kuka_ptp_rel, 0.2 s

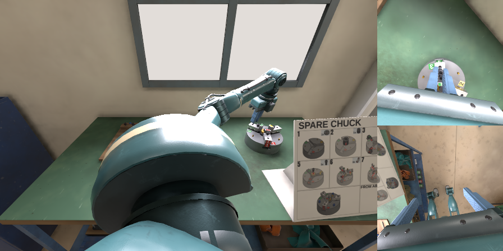R joints 107 18 -73 76 -79 115 -117, 475 -74 333, 0 0 -100, 0 -100 0, 110. L joints 62 60 -35 53 51 -104 87, 465 632 114, -5 16 -99, 95 30 0, 12. Torso joints 361. Base. Head 80 34. Camera 45 87 488, 15 82 -56, 98 -18 0

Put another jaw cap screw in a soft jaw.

L: PTP_REL {A1 -0.17, A2 0.10, A3 0.04, A4 -0.10, A5 0.06, A6 0.19, A7 -0.14}
L: GRIP(7.1)
